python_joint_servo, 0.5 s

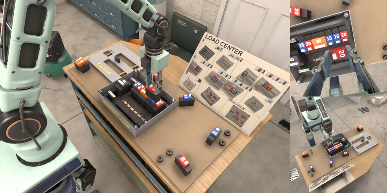R joints 6 24 5 111 -3 45 0, 478 -18 180, 0 -1 -100, 2 -100 1, 37. Torso joints 426. Base. Camera 80 -432 774, 43 50 -75, 75 -66 -1
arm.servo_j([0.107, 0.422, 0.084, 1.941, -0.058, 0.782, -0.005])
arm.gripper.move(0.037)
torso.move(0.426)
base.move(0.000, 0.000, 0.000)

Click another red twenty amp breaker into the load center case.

arm.servo_j([0.140, 0.358, 0.345, 2.070, -0.174, 0.750, -0.742])
arm.gripper.move(0.025)
